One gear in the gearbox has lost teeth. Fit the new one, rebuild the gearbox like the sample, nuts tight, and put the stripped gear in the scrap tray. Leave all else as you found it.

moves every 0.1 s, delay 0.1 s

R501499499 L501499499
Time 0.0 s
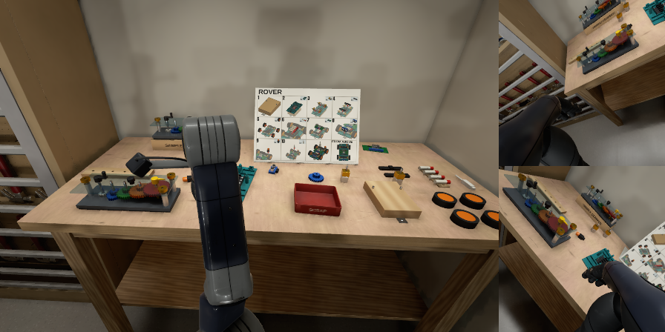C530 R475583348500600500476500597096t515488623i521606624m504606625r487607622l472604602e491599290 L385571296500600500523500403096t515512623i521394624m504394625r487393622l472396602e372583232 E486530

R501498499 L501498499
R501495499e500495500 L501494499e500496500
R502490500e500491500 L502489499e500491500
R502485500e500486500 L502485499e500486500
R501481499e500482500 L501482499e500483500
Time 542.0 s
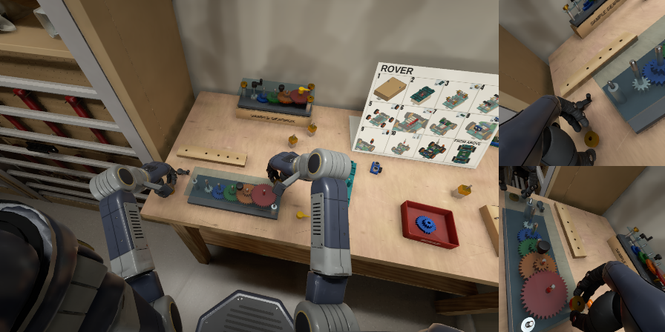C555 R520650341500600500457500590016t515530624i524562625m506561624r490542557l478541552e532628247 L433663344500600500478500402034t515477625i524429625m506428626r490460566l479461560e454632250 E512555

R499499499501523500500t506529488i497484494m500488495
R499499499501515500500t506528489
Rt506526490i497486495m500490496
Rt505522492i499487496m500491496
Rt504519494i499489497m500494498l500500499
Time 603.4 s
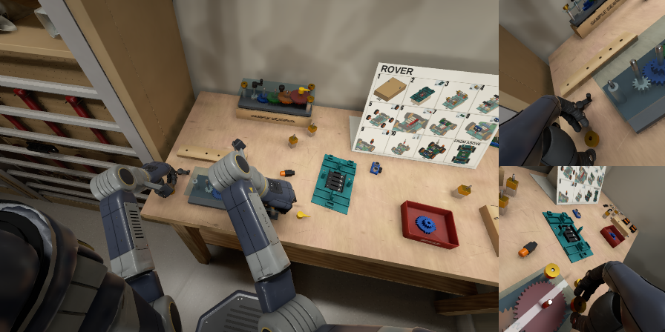C555 R517650324501600500599499514024t514527624i524566625m506565624r490543555l478542551e517621249 L433663344500600500478500402034t515477625i524429625m506428626r490460566l479461560e454632250 E512555

Ri500504500r500499504l500499503
Rt501497500i500503500r500498507l501498506
Rm500502500l501499503
Rm500501500r500499503l501498504
R501499499500493500500r500500502
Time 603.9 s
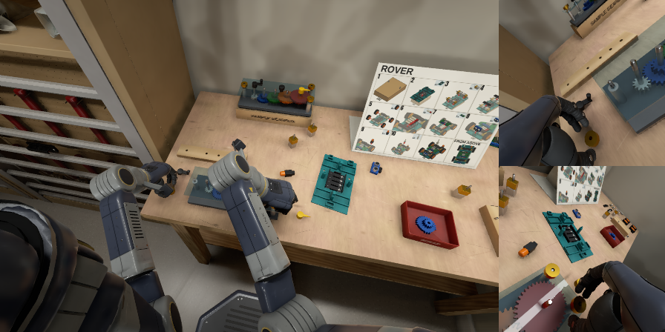C555 R517650324501600500599499514033t515523624i524571625m506571624r490541563l479540556e517621249 L433663344500600500478500402034t515477625i524429625m506428626r490460566l479461560e454632250 E512555

R501499499500483500500m500501501r500500502l500499503
R501500498500470501500
R501500498500458501500r500500502
R501500499500451500500l500500501
R500500499500449500500
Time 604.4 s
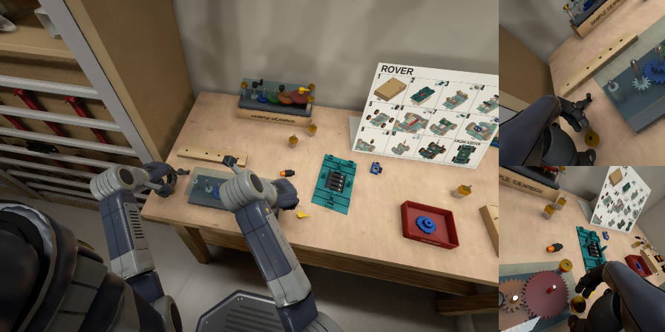C555 R517650324500600500571500571034t515523624i524571625m506572625r490541565l479539559e532629241 L433663344500600500478500402034t515477625i524429625m506428626r490460566l479461560e454632250 E512555

R500500499500449500500
R500500499500450500500
R500500499500450501500
R501499499500451501500
R502499499500453501500
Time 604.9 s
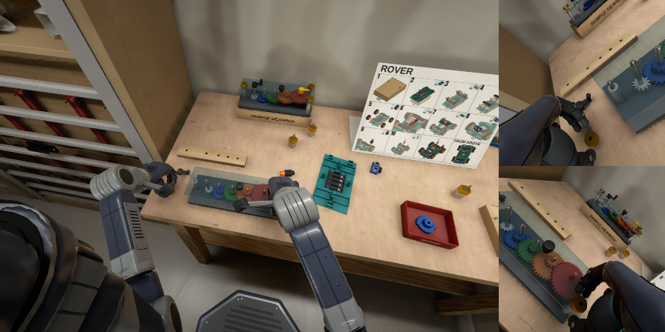C555 R516650324501600499481501598034t515523624i524571625m506572625r490541566l478539560e548632233 L433663344500600500478500402034t515477625i524429625m506428626r490460566l479461560e454632250 E512555

R501500500500454501500
R501500500500453501500
R500500500500451501500
R500500500500450500500
R501499500500449500500
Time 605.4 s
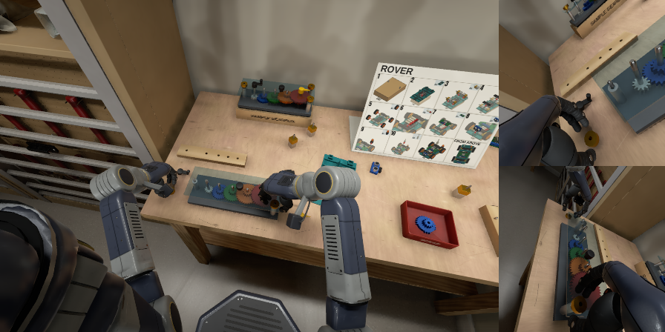C555 R516651324501600500410501544033t515523624i524571625m506571625r490541566l479539560e540630246 L433663344500600500478500402034t515477625i524429625m506428626r490460566l479461560e454632250 E512555

R501499500500453501500
R501499499500463500500
R501499499500475500500e494491522
R501499499500489500500
hold
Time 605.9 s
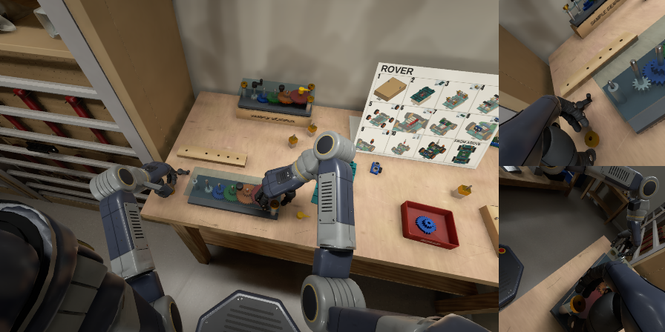C555 R516650323500600500401500486034t515523624i524571625m506572625r490541566l479539560e536625261 L433663343500600500478500402034t515477625i524429625m506428626r490460566l479461560e454632250 E512555

hold
R500500499500500500500
Rt500504500i500496500m500495500
hold
R501499499i500496501m500495500
Rt500503500i500496500m500495499
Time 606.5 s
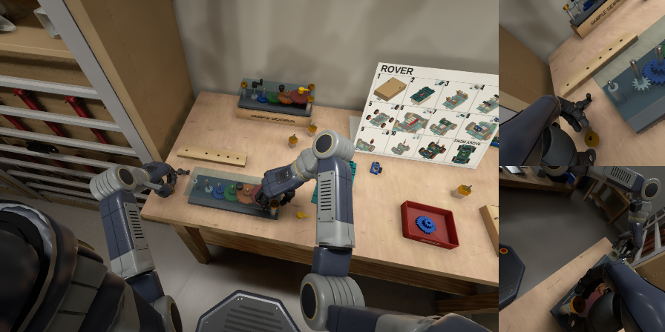C555 R516650323500600500401500486026t515526624i524567625m506567625r490541566l479539560e536625261 L433663344500600500478500402034t515477625i524429625m506428626r490460566l479461560e454632250 E512555

Rt500503501i500495500m500496500
Rm500497500
Rt500504500
Rt501506498i499497499m500497499l500500499
Rt501514495i499493497m500494497r500500497l501501498
Rt502520493i498490497m499491496l501501497
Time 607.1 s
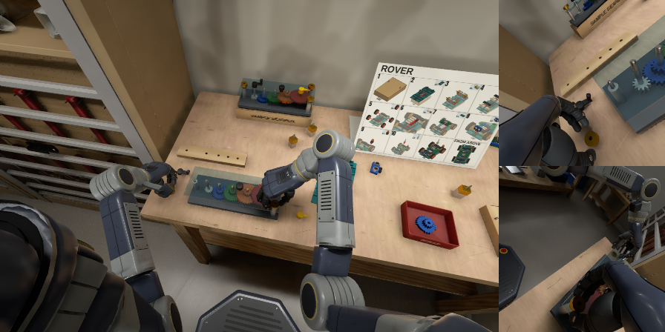C555 R516650324500600500401500486019t515529624i524563625m506562625r490541565l479539559e536625261 L433663344500600500478500402034t515477625i524429625m506428626r490460566l479461560e454632250 E512555

R500500499500503500500i499490497
R500499499500511500500t502520494i498489497m500491497r500500497l500500498
R500499499501521500500l500500498
R500500499501532500500t503520494r500500497l500500498
R500500499500538500500r500500497l500501498
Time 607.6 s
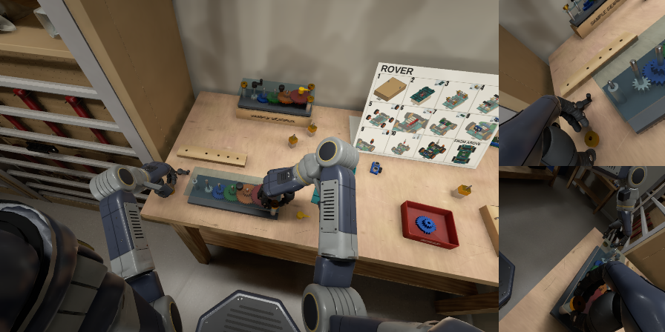C555 R516650324500600500402500518017t514530624i523562625m507561625r491541561l479540555e537628253 L433663344500600500478500402034t515477625i524429625m506428626r490460566l479461560e454632250 E512555

R500500498500540500500
R500500498500541500500t503518494i499491497m499493497r499501497l500501498
R500500498500541500500t503516495i499492497m499494497l500501498
R500500498501540500500t503515495
R500500499501540500500t503516495r500501499l500501498
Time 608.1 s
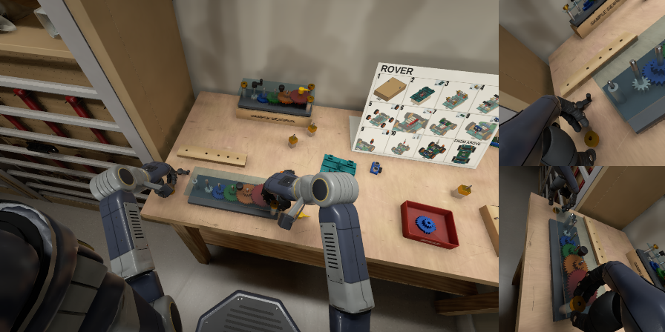C555 R516650324500600500442500582017t514530624i524563625m506561625r490542557l478541552e546632236 L433663344500600500478500402034t515477625i524429625m506428626r490460566l479461560e454632250 E512555

R500500499500540500500t504519494i499490497m500492497
R499500499500541500500t504520494r500501499
R499500499500541500500i498489497r500501499
R499500499500541500500t504520493
R499500499500541500500e476498511
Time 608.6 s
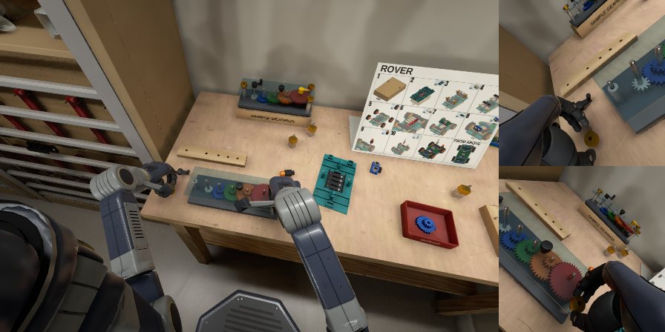C555 R516650324500600500517500599017t514530624i524562625m506561625r490543556l478542550e546632235 L433663344500600500478500402034t515477625i524429625m506428626r490460566l479461560e454632250 E512555

R499500499500541500500t504519494i498490497
R499500500499541500500
R499500500499541499500t504517495i499491497m500494497
R499500500499541499500t504516495i499492497m500495498
R499500500500541500500t504514496i499493498
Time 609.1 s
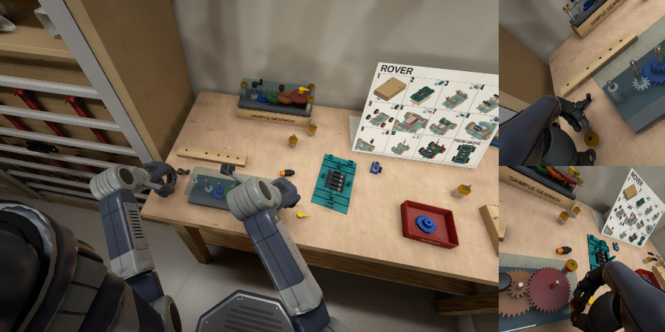C555 R517650324500600500582499558017t514530624i524562625m506561625r490543556l478542550e529628244 L433663344500600500478500402034t515477625i524429625m506428626r490460566l479461560e454632250 E512555

R500500500500538500500m500495498
R500500500499529500500t505517495i499492498m500494498e473484515
R500500500499520500500
hold
Rt505515495i498492497
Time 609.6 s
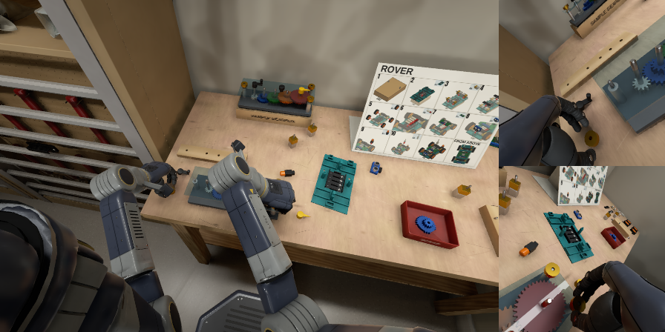C555 R517650324501600501599499514017t514530624i524562625m506562625r490543556l478542550e518622250 L433663344500600500478500402034t515477625i524429625m506428626r490460566l479461560e454632250 E512555

Rt505514496
Ri498493498m500495498
Rt503508498i499496499m500497499
Rt500502500i500499500m500499500
Rt500499500i501501500m500501500
Rt500498500i501502500m500503500
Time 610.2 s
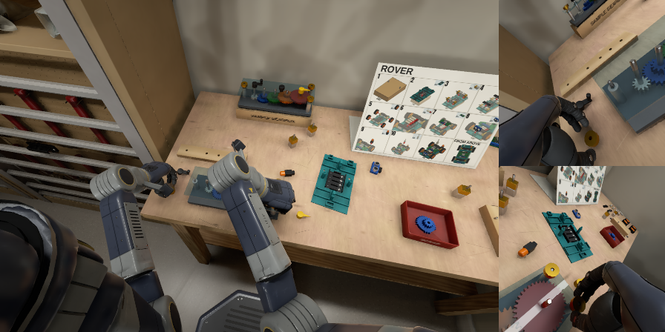C555 R517650324501600501599499514019t513529624i524563626m506562625r490543556l478542550e518622250 L433663344500600500478500402034t515477625i524429625m506428626r490460566l479461560e454632250 E512555

Rt501497500i500504500m500504500
Rt501494500i500507500m500507500r500499501l500499501
Rm500507500r500499502l501497503
R501500498500501501500t501497500i500504500r500498506l500499504
Rm500502500r500499504l501498504
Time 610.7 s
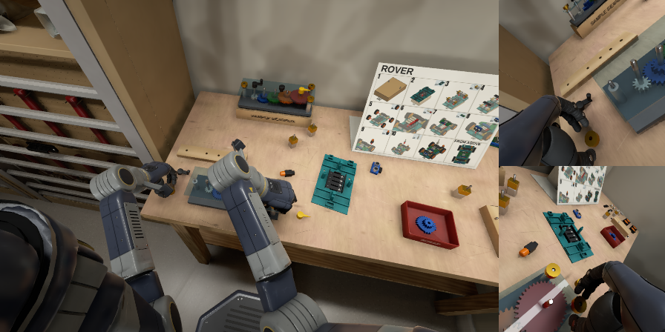C555 R517650324501600500599499514033t514523624i524570626m506571625r490542557l478540552e518622250 L433663344500600500478500402034t515477625i524429625m506428626r490460566l479461560e454632250 E512555

R501499499500500500500l501499505
R500499499500496500500r500498503
R500500499500486500500r500498503e507506490
R501501498500473500500r500499503l500500502
R501500498500461500500
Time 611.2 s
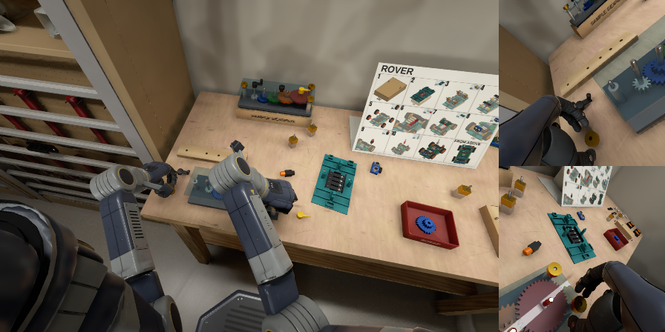C555 R517650324500600500596500529034t515522624i524571626m506572625r490539563l479539558e522625246 L433663344500600500478500402034t515477625i524429625m506428626r490460566l479461560e454632250 E512555

R501500498500453500500r500501502
R501499499500449500500
R500499499500449500500
R500500499500450500500
R500500499500450500500
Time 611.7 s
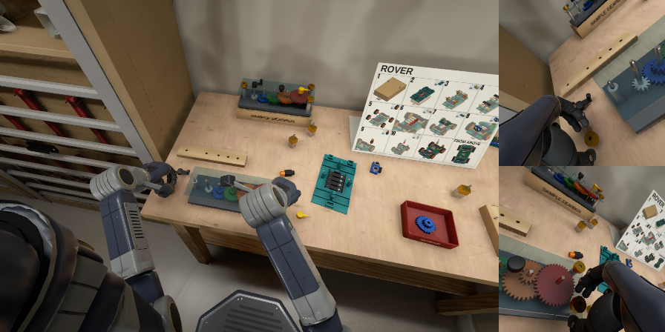C555 R516650324501600500535500594034t515522624i524571626m506572625r490540566l479539559e544632236 L433663344500600500478500402034t515477625i524429625m506428626r490460566l479461560e454632250 E512555

R501499499500451501500
R501499499500452501500
R501499499500453501500
R501499500500453501500
R501500500500452500500
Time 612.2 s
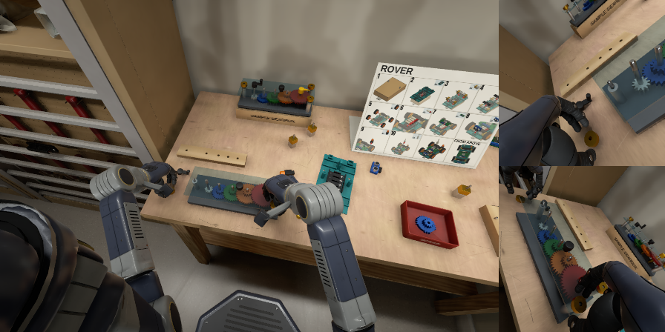C555 R516650324501600500445501584034t515522624i524571626m506572625r490540566l479539559e545632237 L433663344500600500478500402034t515477625i524429625m506428626r490460566l479461560e454632250 E512555

R500500500500450500500
R500500500500449501500
R501500500500451501500
R501499499500460500500
R501499499500471500500
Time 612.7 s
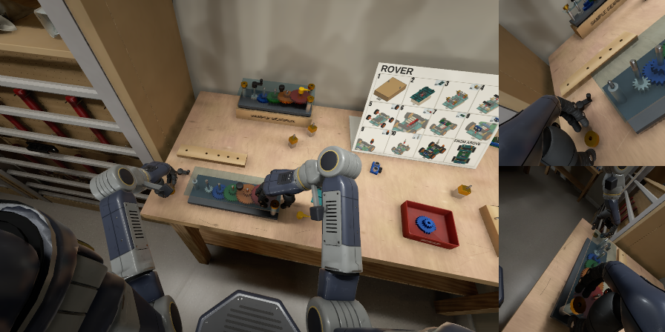C555 R516650324500600500400500506034t515522624i524571626m506572625r490540566l479539559e537627257 L433663344500600500478500402034t515477625i524429625m506428626r490460566l479461560e454632250 E512555

R501500499500485500500
hold
hold
Rt500504500i500495500m500496500
Rt500505500m500495500
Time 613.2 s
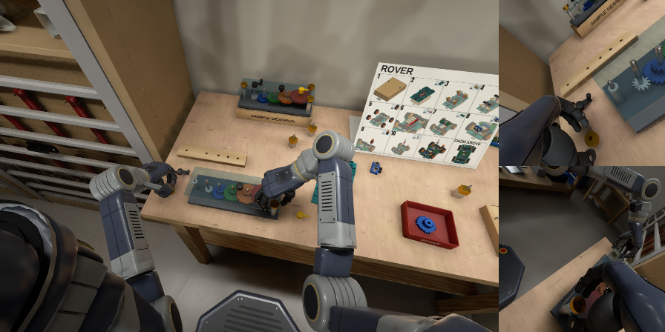C555 R516650323500600500401500486034t515522624i524571626m506572625r490540566l479539559e537625261 L433663344500600500478500402034t515477625i524429625m506428626r490460566l479461560e454632250 E512555

Ri500494500m500495500
Rt500504500i500495500m500495500
Rt500504500m500495500
Rt500501500i500499500m500499500
Rt501508498i499497499m500498499r500500499l500501499
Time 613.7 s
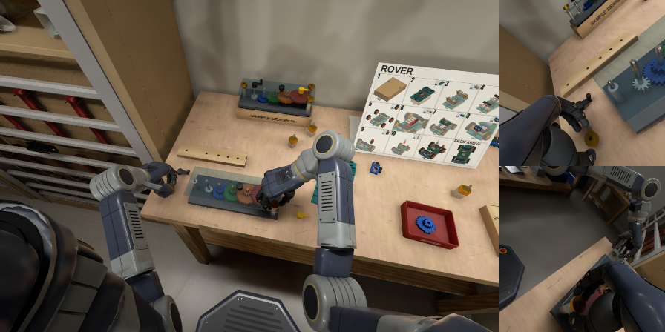C555 R516650324500600500401500486021t515527625i524564626m506563625r490540566l479539559e537625261 L433663344500600500478500402034t515477625i524429625m506428626r490460566l479461560e454632250 E512555

Rt501515495i498493497m500495497r500500497l500500498
R500499499500501500500t502520493i498490496m499492496l501500497
R500499499500508500500r500500497l501501497
R500499499500518500500t503519494i499489497m500492497r500500497l501501497
R499499499501529500500r500500497
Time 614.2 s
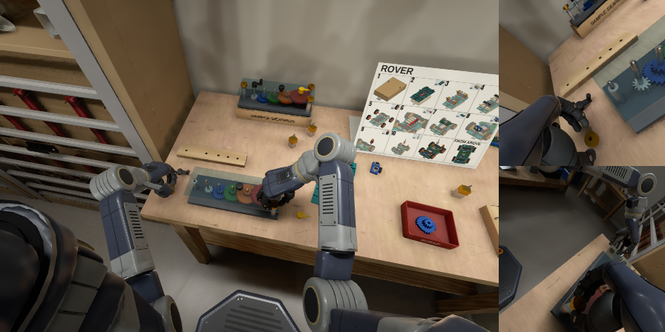C555 R516651323500600500400500500017t514530624i524563625m506562624r490540561l479540555e537627257 L433663343500600500478500402034t515477625i524429625m506428626r490460566l479461560e454632250 E512555

R500499499501537500500r500500497l500500498
R500499498500540500500t503520494r500501497l500500498
R500500498500540500500
R500500499500540500500r500501498l500501498
R500499499500541500500
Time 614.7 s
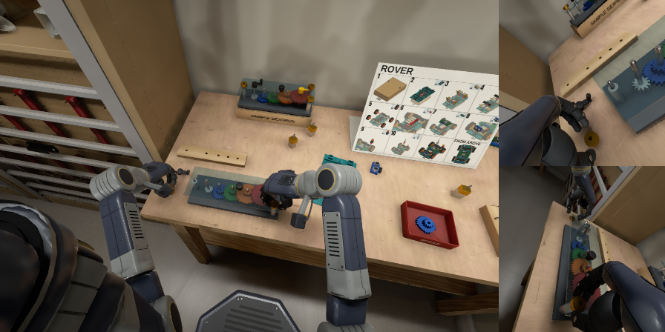C555 R516651324500600500427500568017t514530624i524562625m507562624r491541558l479540552e544632239 L433663344500600500478500402034t515477625i524429625m506428626r490460566l479461560e454632250 E512555

R500499499501541500500
R499500499501541500500t504520494r499501499l500501499
R499500499500541500500
R499499499500541499500
R499500499500541499500t505520493r500502499e486499506
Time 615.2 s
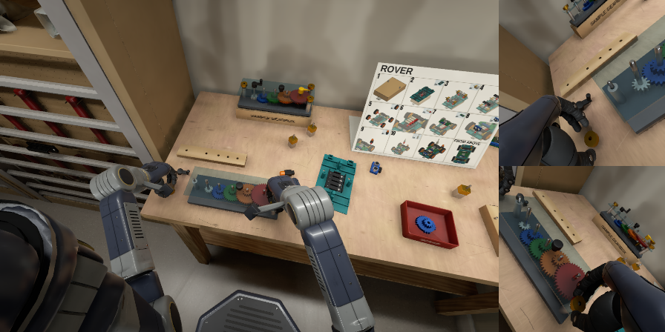C555 R516650324500600500497500600017t514530624i524562625m507562624r490542556l478542551e548632234 L433663344500600500478500402034t515477625i524429625m506428626r490460566l479461560e454632250 E512555

R499500499500541500500
R499500499500541500500
R499500500500541499500
R499500500500540499500
R499500500500541499500
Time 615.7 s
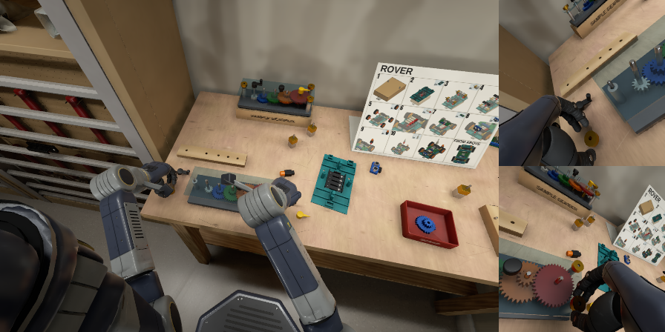C555 R516651324500600501568500573017t514530624i524562625m507562624r490543556l478542551e535630241 L433663344500600500478500402034t515477625i524429625m506428626r490460566l479461560e454632250 E512555

R500500500499541500500
R500500500499539500500
R500499500500532499500t506520493
R500499500500523499500e476486511
R500499500499513500500
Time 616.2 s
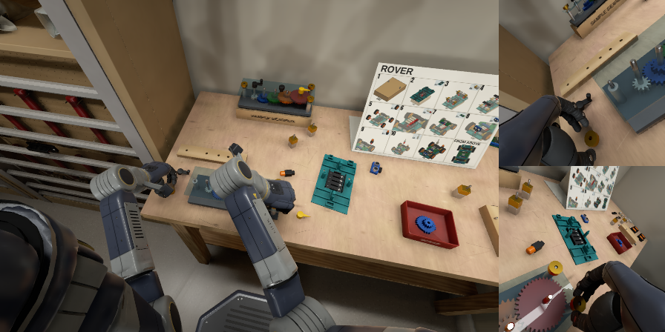C555 R517651324501600501598499518017t513530624i524562625m507562624r490543556l478542551e519623249 L433663344500600500478500402034t515477625i524429625m506428626r490460566l479461560e454632250 E512555

hold
hold
Rt505515496i498491497m499494498
Rt502505499i499497499m500498499
Rt500499500i500501500m500501500
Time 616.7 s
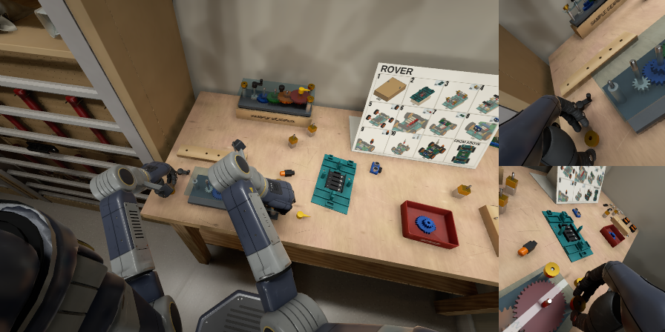C555 R517651324501600500599499514018t514530624i524563625m506562624r490543556l478542551e518622250 L433663344500600500478500402034t515477625i524429625m506428626r490460566l479461560e454632250 E512555

Rt500498500i500502500m501502500
Rt500497500i500503500m500503500
R501500499500500500500t500496500i500504500m500504500
Rt501494500i500506500m500507500r500498504l500498504
Rt501496500l500499503
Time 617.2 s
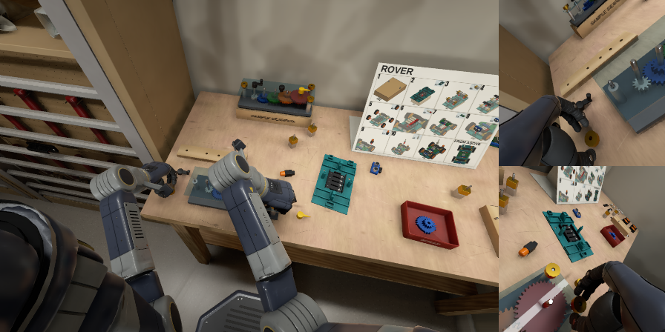C555 R517651324501600500599499514028t514525624i524568625m507568625r490543556l478541552e518622250 L433663344500600500478500402034t515477625i524429625m506428626r490460566l479461560e454632250 E512555

Rm500503501r500498507l501498506
Rr500499504l501499504
R500499499500498500500r500500504l500500503
R500499499500489500500r500500502l500500502
R501500499500478500500r500500502l500500502
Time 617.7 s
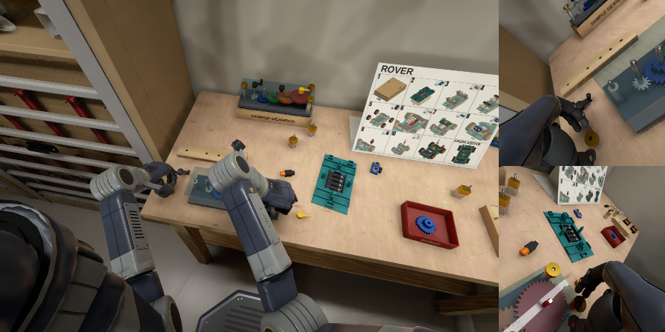C555 R516651324501600500598500521034t515522624i524571625m507571626r490541564l478540558e519623249 L433663344500600500478500402034t515477625i524429625m506428626r490460566l479461560e454632250 E512555

R502500499500465500500r500500502
R501500499500454501500
R501500498500450500500r500499501
R501500498500449500500
R500500499500449500500
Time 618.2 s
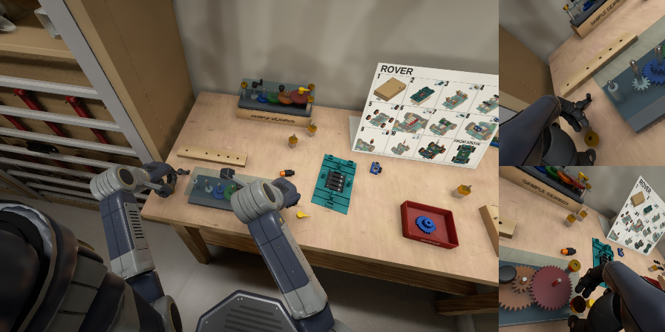C555 R516651324501600500549500587033t515522624i524571625m507571625r490540566l479539559e539631238 L433663344500600500478500402034t515477625i524429625m506428626r490460566l479461560e454632250 E512555

R500500499500450500500
R501500499500451501500i500501500
R501500499500452501500
R501500500500453501500
R501500500500453500500m500501500
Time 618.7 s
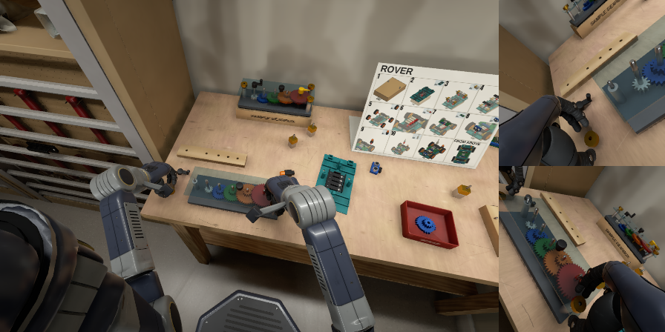C555 R516651324500600500458500591034t515522624i524572625m507571625r490540566l479539559e548632234 L433663344500600500478500402034t515477625i524429625m506428626r490460566l479461560e454632250 E512555

R500500500500452500500e477497524
R500500499500450500500
R500500499500449501500i500499500
R501500499500450500500
R501500499500457500500
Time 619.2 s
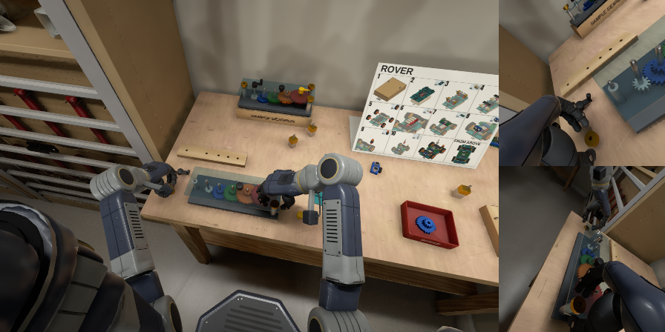C555 R516651324500600500402500518034t515522624i524571625m506571625r490540566l479539559e537628253 L433663344500600500478500402034t515477625i524429625m506428626r490460566l479461560e454632250 E512555

R500500499500467500500
R500499499500481500500
hold
R501499499500499500500
hold
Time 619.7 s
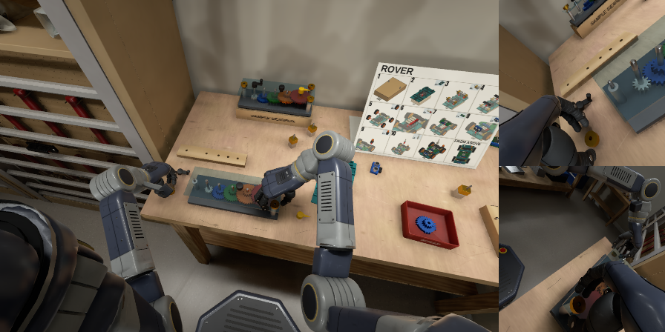C555 R516650323500600500401500486034t515522624i524571625m507572625r490540566l479539559e536625261 L433663344500600500478500402034t515477625i524429625m506428626r490460566l479461560e454632250 E512555

Ri500499500m500498500
Rt500504500i500495500m500495500
R500500499m500495500
Ri500495500m500495500
Rt500503501i500495500m500495500
Rt500503501
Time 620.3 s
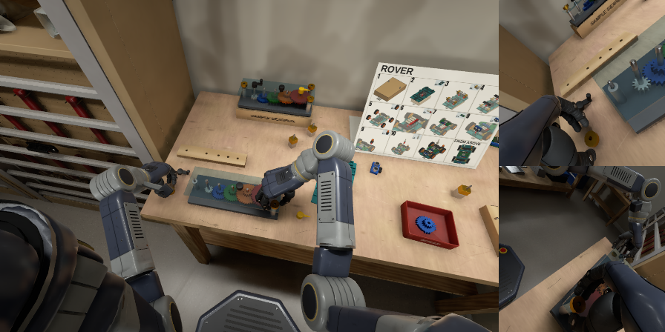C555 R516650323500600500401500486024t515526624i524565625m506566625r490540566l479539559e536625261 L433663344500600500478500402034t515477625i524429625m506428626r490460566l479461560e454632250 E512555

Rt500504500
Rt500505498i500498499m500498499
Rt501513496i499494498m500494497r500501498l500500498
Rt502520494i498490497m499491496r500500497
Rt502520494i498490497m499491496r500500497l501500497
R500499499500506500500t503520494i498489497m499491497r500500497
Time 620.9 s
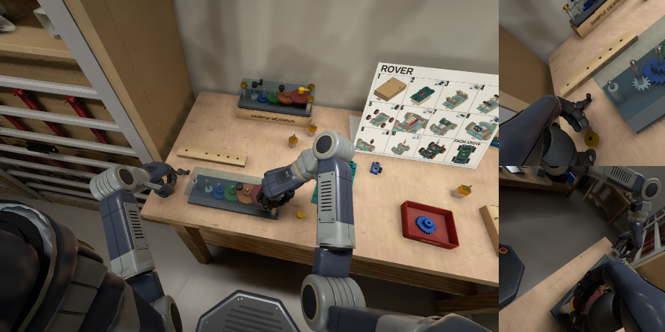C555 R516651323500600500401500486017t514529624i523562625m506561625r490540563l479539557e536625261 L433663344500600500478500402034t515477625i524429625m506428626r490460566l479461560e454632250 E512555

R500499499500515500500r500500497l501501498e497504489
R500500499500526500500r500500497l500500498
R501500498500535499500r500500497l500500498
R501500498500539500500
R501500499501540500500t503517495i499491497m500493497r500501497l500501498
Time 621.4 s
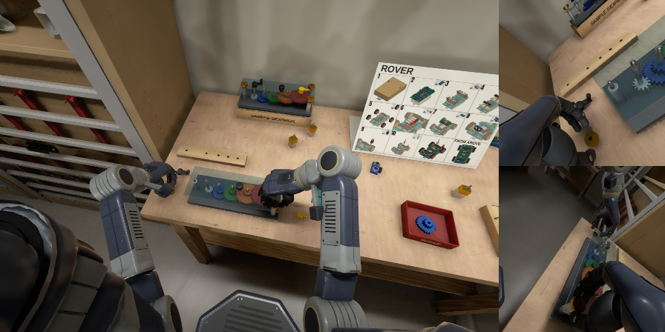C555 R516650324500600500407500538017t514529624i523561625m506561625r490540559l479540554e538630248 L433663344500600500478500402034t515477625i524429625m506428626r490460566l479461560e454632250 E512555

R501500499501541500500t503516495i499493497m500494497l500501498
R500500499500541500500t503514496i499493498m500495498
R500500499500541500500r499501499l500501499
R500500499500541500500t503518494i498490497m500492497
R500500498500540500500r500501499
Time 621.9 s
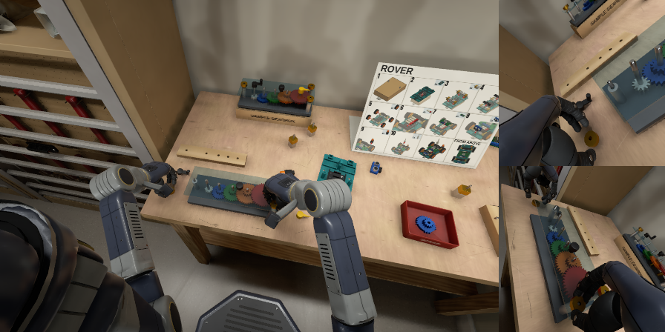C555 R516650324500600500462500592013t514532623i523561625m506560624r490542557l479541552e548632234 L433663344500600500478500402034t515477625i524429625m506428626r490460566l479461560e454632250 E512555

R499500499500540499500t502515496r500502499
R499500499500541499500t502513497i499492498
R499500499500541500500t503512497i499493498m500495498
R499501499500541500500t503509498i500495499m500496499l500500499e474496510
R499501499500541499500t503506498i500497499m500498499
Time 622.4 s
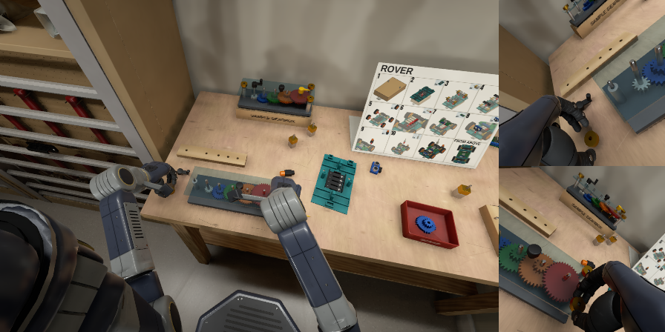C555 R516651324500600501538500593013t513531624i524560625m506559625r490544556l479542551e542632236 L433663344500600500478500402034t515477625i524429625m506428626r490460566l479461560e454632250 E512555

R499500499500541499500t503504499i500498500m500499500r500499500
R499500499499541500500t503503499i499499499r500499502l500500501
R499500499499541500500t502502500r500499503l500499503
R500500499499541500500t502501500m500499500r500499503
R500500499499535500500t500501500r500499503l500499503
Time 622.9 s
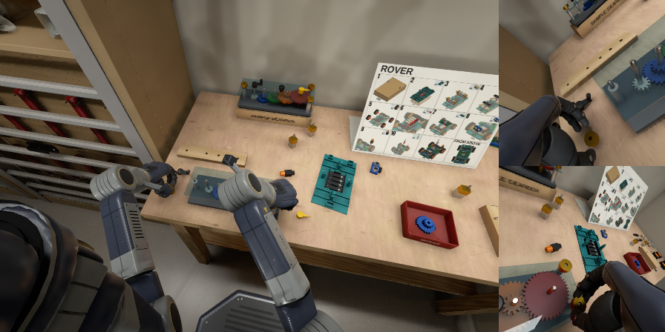C555 R517651324500600501592500539014t515532624i523560624m506560625r490542558l478541553e524625246 L433663344500600500478500402034t515477625i524429625m506428626r490460566l479461560e454632250 E512555

R501500499500526499500t501503499i500499500m500498499
R500500498500515500500
hold
Ri500498500
Rt501507499i499496499m500496499r500500499l500500499
